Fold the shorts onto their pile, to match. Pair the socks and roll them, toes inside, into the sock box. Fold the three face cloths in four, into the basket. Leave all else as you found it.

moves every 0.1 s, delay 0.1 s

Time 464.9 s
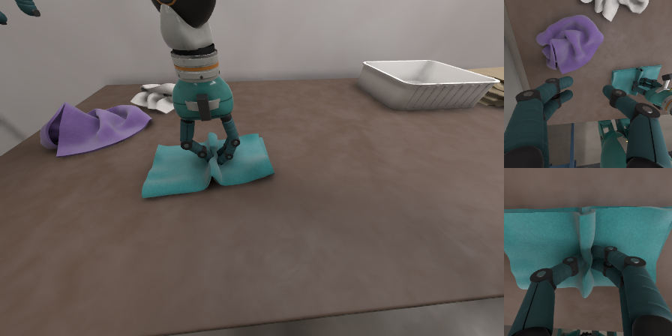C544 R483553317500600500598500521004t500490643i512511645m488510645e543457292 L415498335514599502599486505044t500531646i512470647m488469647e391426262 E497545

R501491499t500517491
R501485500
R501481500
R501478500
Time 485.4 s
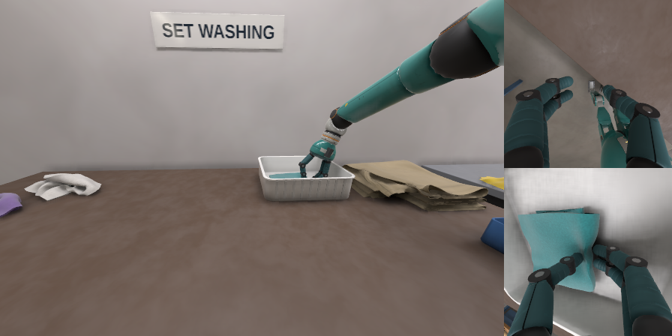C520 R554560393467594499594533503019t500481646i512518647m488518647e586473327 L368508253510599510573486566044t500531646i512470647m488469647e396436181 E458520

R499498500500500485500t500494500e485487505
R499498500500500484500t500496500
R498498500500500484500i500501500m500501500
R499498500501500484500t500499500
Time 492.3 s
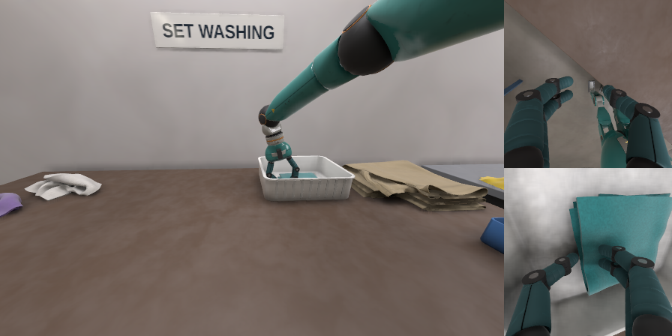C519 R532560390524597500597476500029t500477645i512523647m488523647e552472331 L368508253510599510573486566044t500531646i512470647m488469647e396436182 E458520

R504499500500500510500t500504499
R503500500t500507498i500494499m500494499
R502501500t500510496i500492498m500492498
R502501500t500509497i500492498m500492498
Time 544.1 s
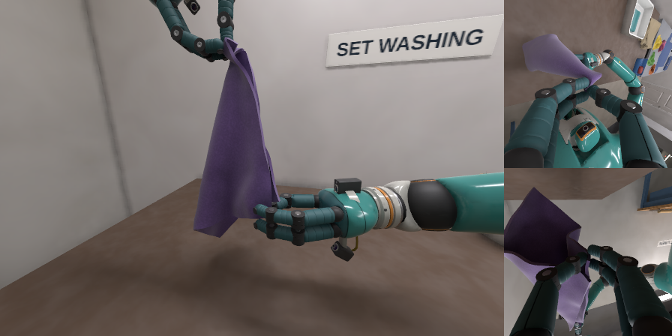C515 R506530305400508500500500400000t500491647i512508648m488506647e604495248 L491470317561579489578438487000t500507644i512493645m488494645e397427277 E515515

R514493501499502489500 L498500505490490501500
R516493501498502490500 L499501505490490500500
R518492501498502490500 L498501506490490500500
R519490501499502489500 L498501507489490501500
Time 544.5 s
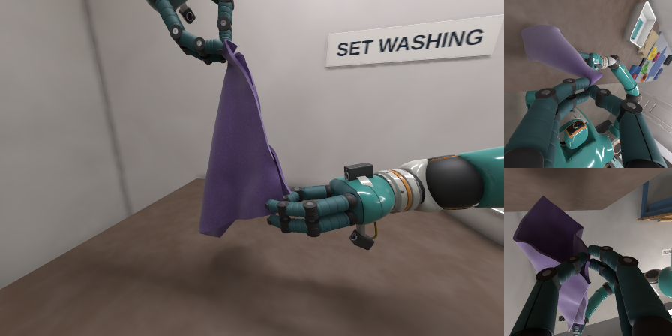C515 R513528306403523503496498400000t500491647i512508648m488506647e609483247 L490470319562577486579439508000t500507644i512493645m488494645e398427278 E515515

R520489502499502489500 L498502507489490501500
R522488503499502489500e506465496 L498503507490490501500
R523486503499502489500 L498504507490490501500
R523484503498502490500 L498504507490490500500
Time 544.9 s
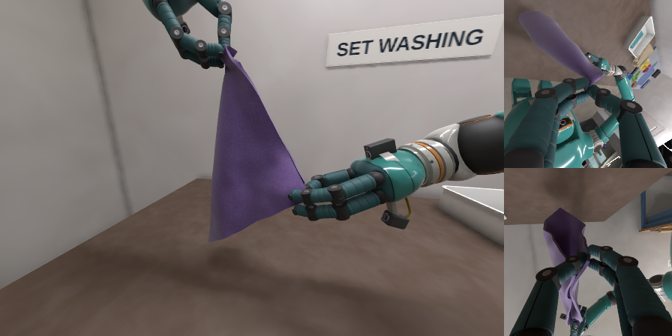C515 R522523307408538506493497400000t500491647i512508648m488506647e612468245 L489471322563576484577443529000t500507644i512493645m488494645e399427279 E515515

R523484503498502490500 L499506507490489500500
R524484504499501489500 L499506507490489501500
R524482504499501489500 L500507507490490501500
R523481504498502489500t500522487 L501508507490490500500
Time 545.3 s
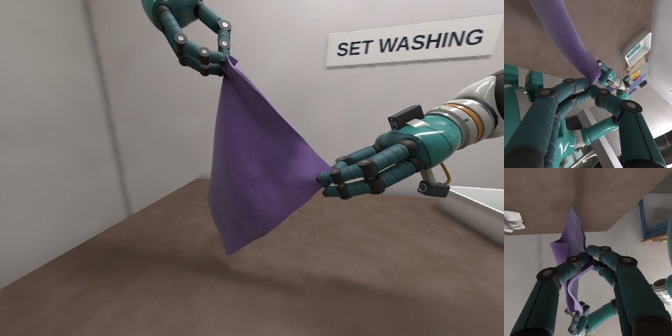C515 R532516308415552507489497401000t500496645i512500645m488505646e613456241 L489473325565574482571450549000t500507644i512494645m488494645e400429281 E515515

R522481505498502489500 L502509507490490500500
R521480505499502490500 L502509506490490501500e506500504
R521479505499502490500 L503510506490490501500e507499504
R520480505499502489500 L504509506490490501500
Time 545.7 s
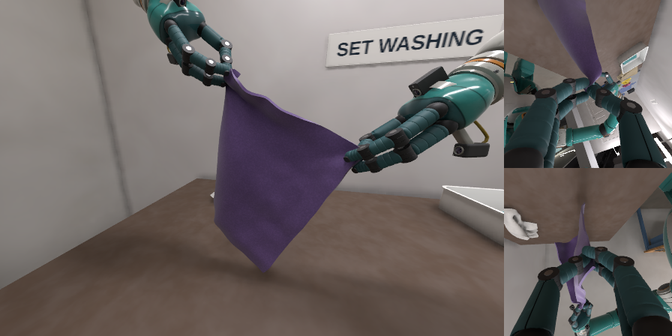C515 R542508310425565509485496401000t500496645i512500645m488505646e612445238 L490477328567572481563459567000t500507644i512494645m488494645e402429283 E515515

R518480506499502489500 L505510505490490501500
R516479506499502489500e489476498 L505510505490490500500
R514481506498502489500 L506510504490490500500
R513481506498502489500 L506509504489490501500
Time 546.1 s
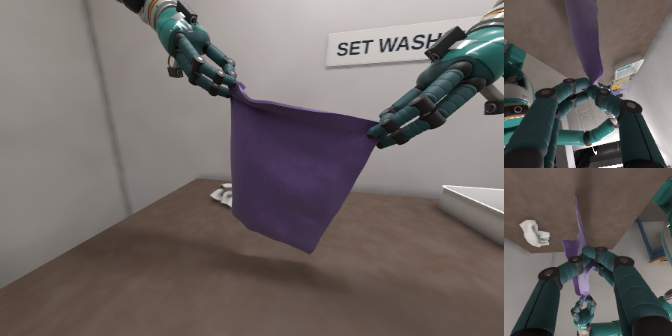C515 R551499313436577510481497402000t500496644i512500645m488505646e608435237 L492481330570569480552471580000t500507644i512494645m488494645e405431285 E515515

R512484505498502489500 L506510504489489501500m500508497
R511483506499502489500 L506509503490489501500
R509485505499502489500 L506508502490490500500
R507487504499502490500 L506507502490490500500i500509496
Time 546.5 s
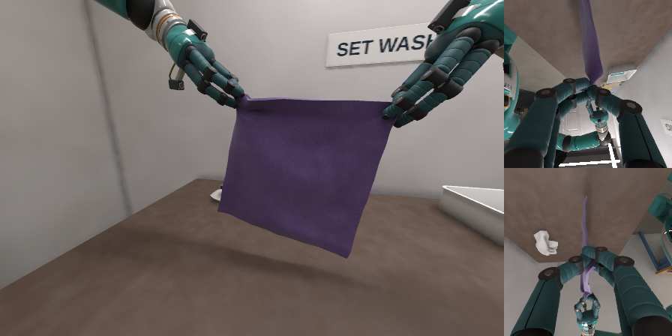C515 R556492315450586510478498403000t500497644i512500645m488505647e603428238 L495485332572567480539486591000t500507644i512494645m488495645e407432286 E515515

R506489504499502490500 L505506502490490501500
R504490504499502490500 L504505501491491501500
R502494502499501493500 L502503501494494500500
hold
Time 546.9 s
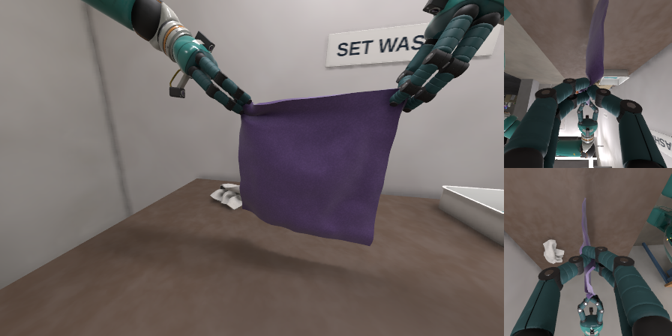C515 R558488316463592510475500403000t500497644i512500645m488506647e598424239 L497488332574564481526499597000t500507644i512494645m488496645e408433287 E515515

hold
hold
hold
hold
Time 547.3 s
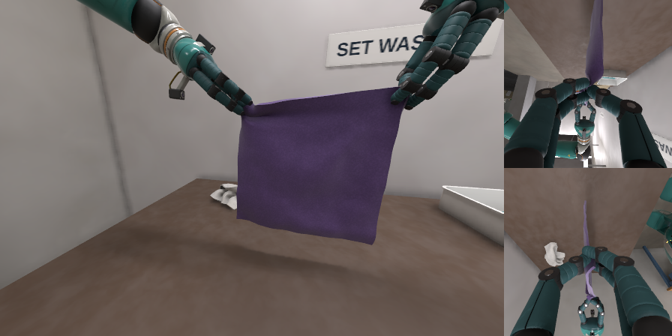C515 R559487316464593509475500403000t500497644i512500645m488506647e598424239 L497488332574564481525500597000t500507644i512494645m488496645e408433287 E515515

L500500500
hold
hold
hold
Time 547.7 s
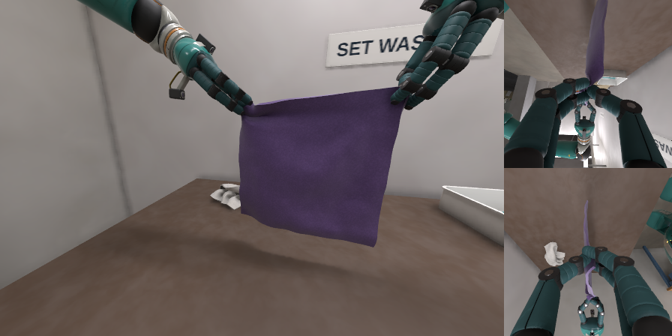C515 R559487316464593509475500403000t500497644i512500645m488506647e598424239 L497488332574564481525500597000t500507644i512494645m488496645e408433287 E515515

hold
hold
hold
hold
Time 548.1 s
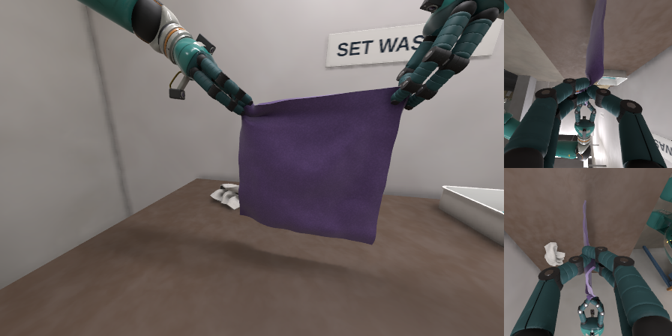C515 R559487316464593509475500403000t500497644i512500645m488506647e598424239 L497488332574564481525500597000t500507644i512494645m488496645e408433287 E515515

hold
hold
hold
hold
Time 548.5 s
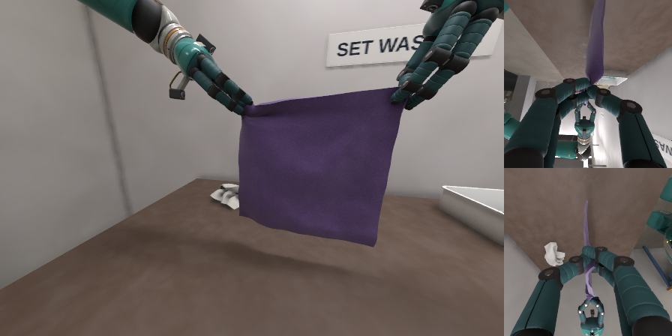C515 R559487316464593509475500403000t500497644i512500645m488506647e598424239 L497488332574564481525500597000t500507644i512494645m488496645e408433287 E515515

hold
hold
hold
hold
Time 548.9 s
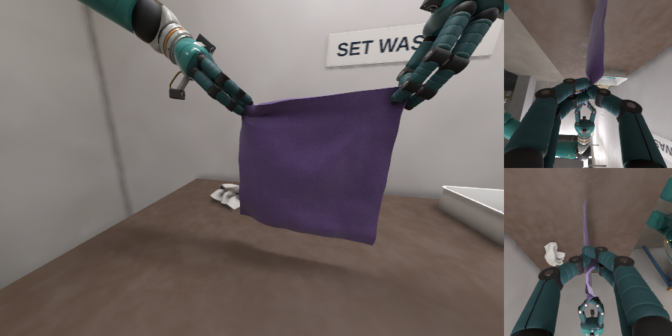C515 R559487316464593509475500403000t500497644i512500645m488506647e598424239 L497488332574564481525500597000t500507644i512494645m488496645e408433287 E515515

hold
hold
hold
hold
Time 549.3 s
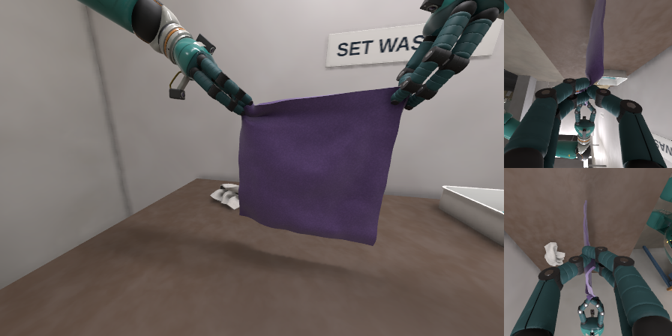C515 R559487316464593509475500403000t500497644i512500645m488506647e598424239 L497488332574564481525500597000t500507644i512494645m488496645e408433287 E515515

hold
R500504500 L500505500
R500509499 L500510499
R500515499 L500517499
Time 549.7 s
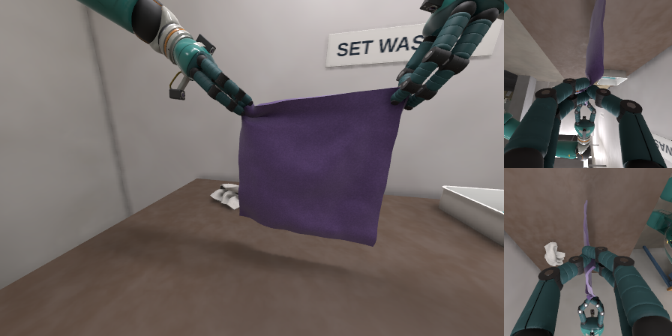C515 R559489316464593509475500403000t500497644i512500645m488506647e598424239 L497489332574564481525500597000t500507644i512494645m488496645e408434288 E515515

R500518499 L499522499
R500520499 L499524498
R500519498 L499522497
R499516496e501501500 L499519496
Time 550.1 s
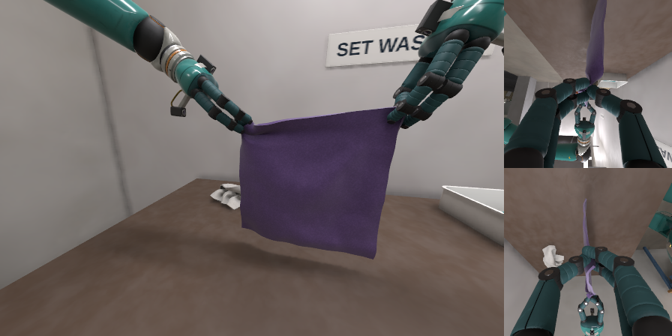C515 R558497316464593509475500403000t500497644i512500645m488506647e600427240 L497498332574564481525500597000t500507644i512494645m488496645e407438289 E515515

R499515494 L498516495
R498513491 L497514492e498501500
R498513489 L497513489
R497512487 L497513487
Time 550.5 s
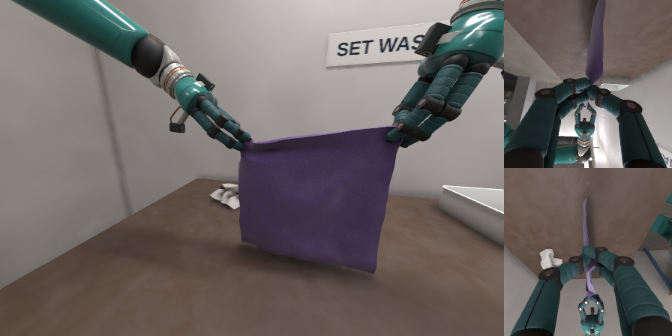C515 R558503313464593509475500403000t500497644i512500645m488506647e601427239 L497505329574564481525500597000t500507644i512494645m488496645e406439289 E515515

R496512486 L496514486
R496513485 L496514485
R496514485 L496514485
R497514485 L496514485
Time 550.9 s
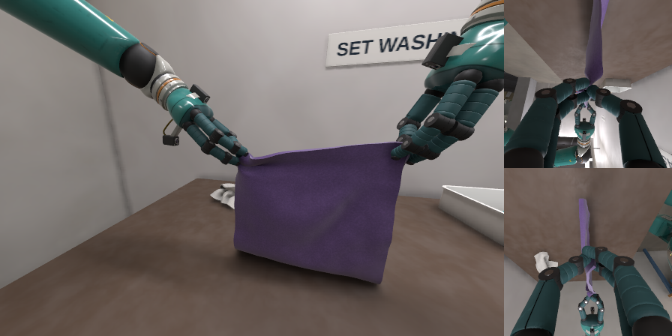C515 R556509307464593510475500403000t500497644i512500645m488506647e603427237 L495511323574564481525500597000t500507644i512494645m488496645e402440288 E515515

R496514484 L496515484
R496515483 L496515484
R496516483 L495515483
R496516483 L495515482
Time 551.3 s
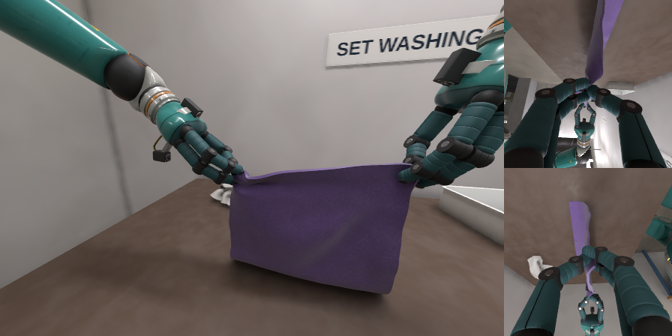C515 R554515300464593510475500403000t500497644i512500645m488506647e605427234 L493518316574564481525500597000t500507644i512494645m488496645e398443287 E515515

R496516482 L495516482
R495515482 L496515483
R496514483e506504496 L496514483
R496514483e507506496 L495514483
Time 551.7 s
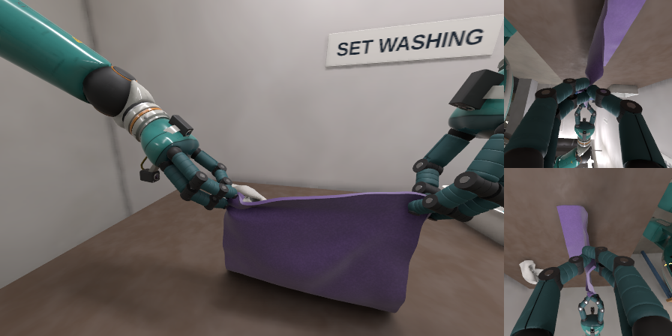C515 R552522293464593510475500403000t500497644i512500645m488506647e607428233 L491524308574564481525500597000t500507644i512494645m488496644e395445286 E515515

R496514483e507507497 L495514483
R495514482e507507497 L495515482
R495515481e508508497 L495516481
R495513481e507507497 L496513481
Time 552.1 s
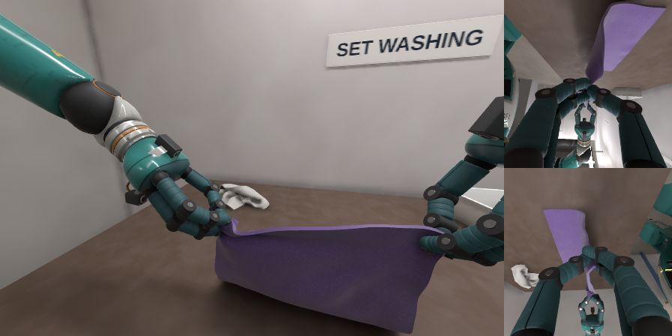C515 R550529285464593509475500403000t500497644i512500645m488506647e610431232 L489532301574564481525500597000t500507644i512494645m488496644e393448285 E515515

R496514482500500501500e507509498 L496513482
R496512484e506508498 L496512484
R497509487e504505498 L496510487
R498507490e502504500 L497507490
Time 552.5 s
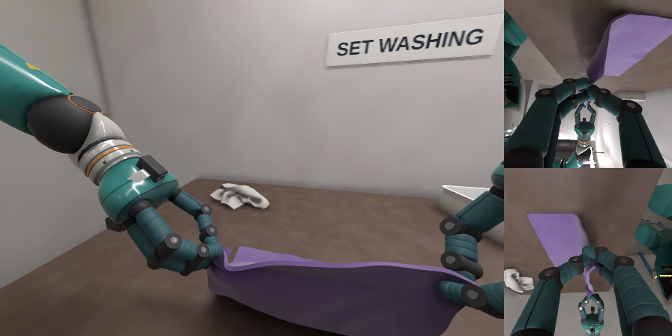C515 R548534278463593510475500403000t500497644i512500645m488506647e612434231 L487537294574564481525500597000t500507644i512494645m488496644e390451285 E515515

R498505494e502504500 L498505493
R499502497e501503500
R500500499e501501499
hold
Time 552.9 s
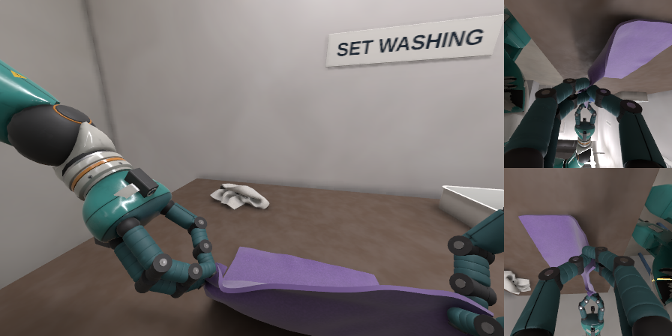C515 R548536275464593510475500403000t500497644i512500645m488506647e613435231 L487539291574564481525499597000t500507644i512494645m488496644e390451284 E515515

hold
hold
hold
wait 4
R501501503 L501501502497497503500
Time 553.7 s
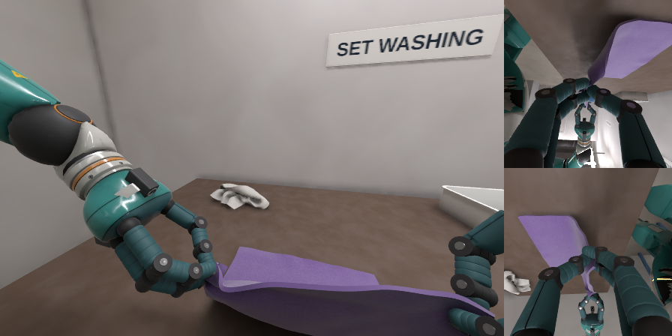C515 R548536275463593510475500403000t500497644i512500645m488506647e613435231 L487539291574564481525500597000t500507644i512494645m488496644e390451284 E515515

R502503506 L501502505494494507500
R503505510 L502503509493492508500
R504506513 L503504512494492508500
R504506515 L503506513494492509500
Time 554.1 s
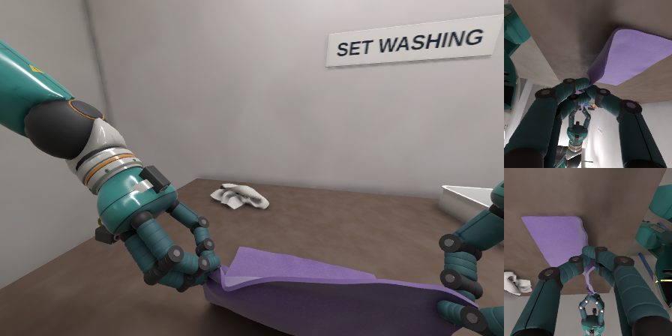C515 R549538279463593509475500403000t500497644i512500645m488506647e613437233 L487540295569570482514511598000t500507644i512494645m488498644e397446287 E515515

R504506515 L504506514493492509500
R504508515 L504506514494491509500
R504508515 L503506514494490509500
R504508515 L504507516494489509500
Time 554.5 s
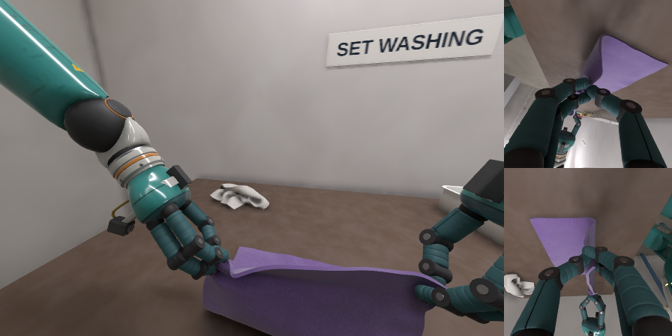C515 R551541286463593509475500403000t500497644i512500645m488506647e612441236 L489543301561577484499521598000t500507644i512494645m488498644e408441291 E515515

R504509516 L505508517494488509500
R505510516 L505508517494488509500
R505511516 L504508518494489509500
R504510515 L504508517494489509500
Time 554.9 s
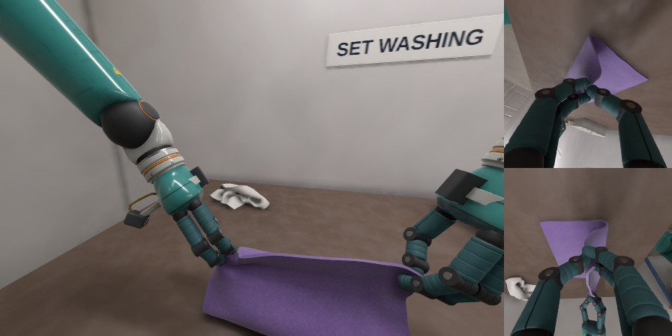C515 R552545293463593509475500403000t500497644i512500645m488506647e612446240 L491546308554583486479529593000t500506643i512494645m488498644e420438294 E515515

R504510515 L504508517495489509500
R504510514497501500500 L504508516496488509500
R504510514495501501500 L505509516497487509500
R504510514494501502500 L505509516497487510500
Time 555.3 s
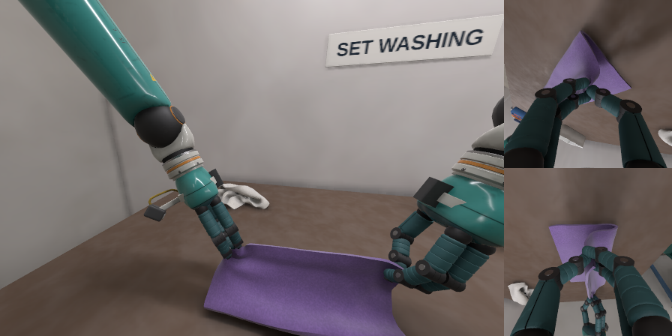C515 R554549299463593506474496403000t500497644i512500645m488506647e610452244 L493550315545589489459531586000t500506643i512494645m488498644e433437296 E515515

R504510513494502502500 L504508515497487510500
R503510513493502502500 L504508514497487509500
R503510513493501501500 L504509513497487509500
R503510512494501501500 L503509512497487510500
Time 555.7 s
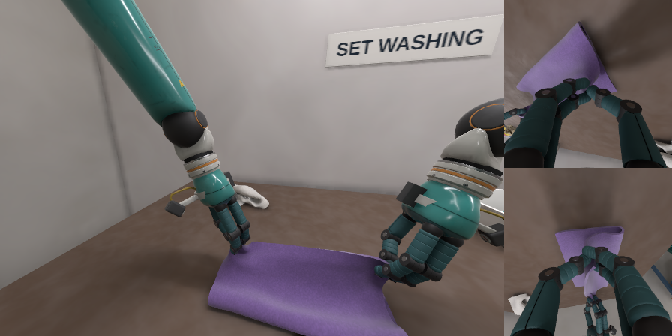C515 R555554304460592497472485405000t500497644i512500645m488505647e607460249 L495554321534594492439528574000t500506643i512494645m488498644e444438296 E515515

R503509510494502501500 L503508511497487509500
R503510509496501501500 L504508510498487509500
R503510509 L503508509499487509500
R503510508 L503508508500486508500
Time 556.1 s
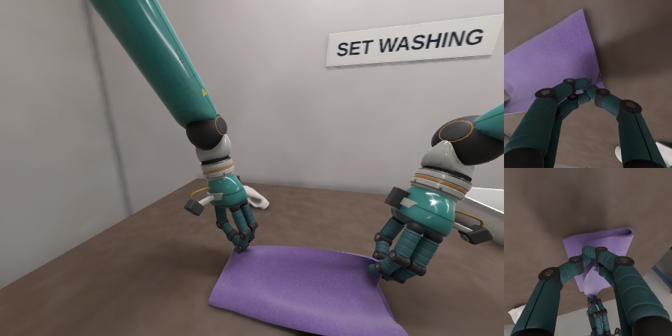C515 R556558308459591492472479406000t500497644i512500645m488505647e604466253 L496557326522597494423521560000t500506643i512494645m488498644e452441297 E515515

R503509507 L503508507500486508500
R502508505 L502506505500486508500
R501505504 L501504504500487508500
L501502502500492505500
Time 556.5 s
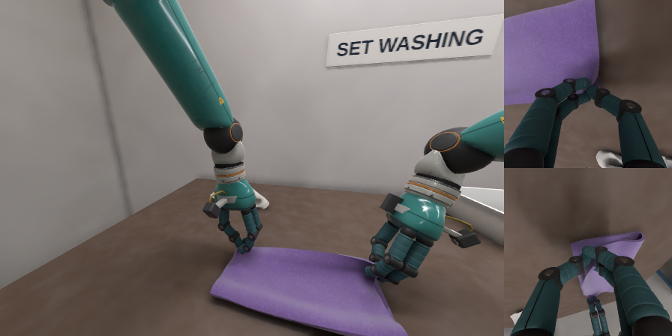C515 R557561311459591492472479406000t500497644i512500645m488505647e602470254 L497560328511599497410511543000t500506643i512494645m488498644e458444296 E515515

R500501500
Li500509497
hold
E499502
Lm500505498 E488518
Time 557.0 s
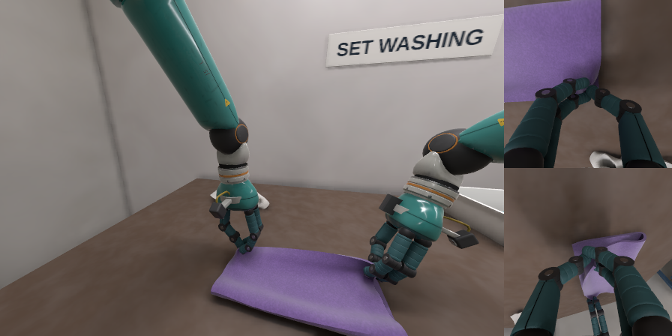C515 R557561311459591492472479406000t500497644i512500645m488505647e602470254 L497560328510599498409510541000t500506643i512494645m488498644e459444296 E515515

E470546
E453573
Li500510496 E446583
E454571
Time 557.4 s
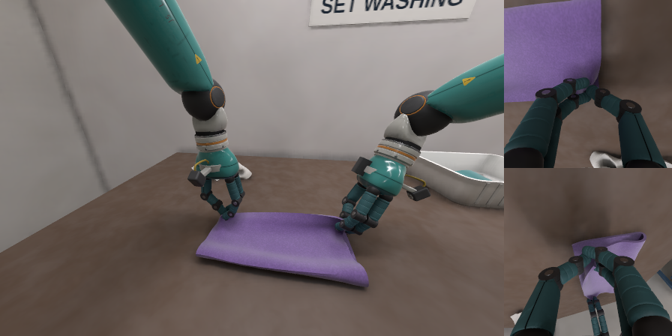C529 R543556320460591486486479403000t500497644i512500645m488505647e597464271 L481555328510599499404510526000t500506643i512494645m488499644e449438290 E506529

Lt500488494
hold
hold
hold
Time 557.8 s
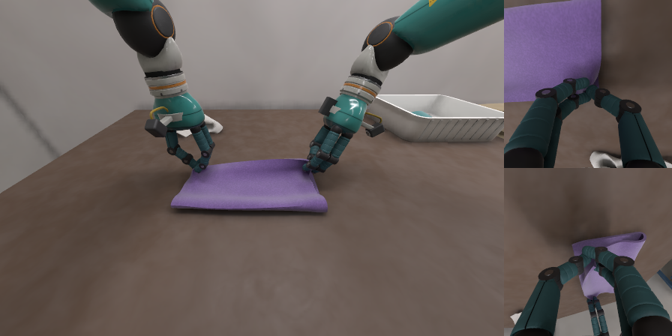C537 R534552325462591482496479402000t500497644i512500645m488505647e592461281 L472551327510599500402510517000t500506644i512494645m488498644e443435286 E500538

hold
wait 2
R501501500 L499501500e494503501
R501503500
R500504500 L499501500
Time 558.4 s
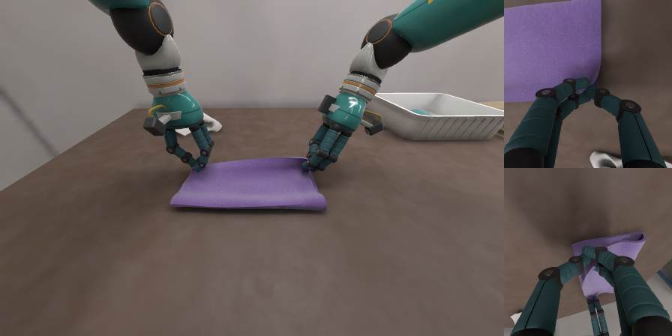C537 R535553325462591482496479402000t500497644i512500645m488505647e592461282 L471551327510599500402510517000t500506644i512494645m488498644e441435286 E500538

R501503500t500520488i500487493m500481491 L499501500499500500500e494503501
R501502501t500514492i500492495m500487493 L498501500t500493496i500506497m500501499e491504501
R501501503t500503497i500501499m500496497 L496501500t500501500i500499500m500494502e492502500
R500499505t500488501i500513501m500509500 L495500500t500510502i500491502m500486503e493500500
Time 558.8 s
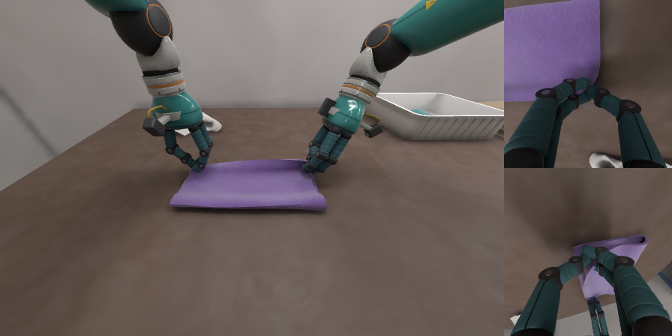C537 R535554325462591482496479402000t500497644i512501645m488506647e591462282 L471552327510599500402510517000t500506644i512493645m488498644e439436287 E500538

R501499505t500493501i500507501m500503500 L495500500t500509502i500494501m500489503e492501500
R500499504t500484502i500514502m500512500 L496500500t500515501i500488500m500482502e492501500
R500498505t500493501i500507501m500506500 L496499500t500505500i500494500m500489501e493500499
R500500504t500488500i500513500m500512500 L496500500t500510500i500487500m500483500e493502499
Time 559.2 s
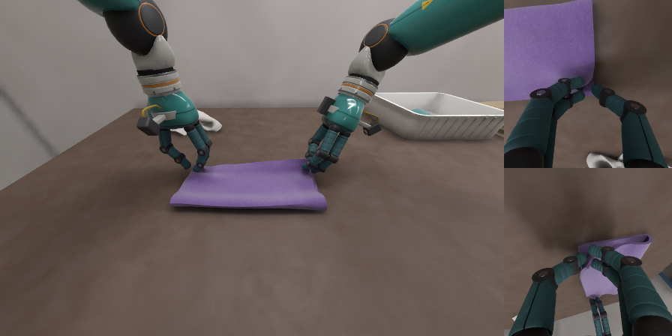C537 R535553327462591482496479402010t500485645i512512646m488513646e591462282 L469551327510599500402510517017t500518645i512483646m488484647e435437287 E500538

R500499504t500498500i500505500m500503500 L496498501t500504500i500496500m500493500e492501499
R500496505t500492500i500510500m500508500 L497495500t500507500i500495500m500495500e492498498
R500494504t500497500i500504500m500503500 L497493499t500505500i500497500e491496498
R501490505t500493500i500507500m500507500 L497489501e491493497
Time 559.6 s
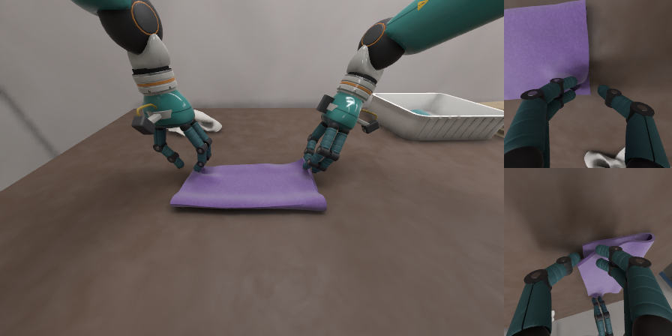C537 R535553329462591482496479402026t500478646i512521646m488521647e590463283 L467550327510599499402510517033t500524645i512476647m488474647e432436286 E500538

R501490504t500497500i500503500m500503500 L496489500t500504500i500497500m500498500e491494497
R501490505t500495500i500505500m500505500 L497489500e491494496
R501489504501499500500i500504500 L497488500500501500500i500498500m500498500e490494496
R498487500504494498500t500497500m500503500 L494485499501505500500e485494494
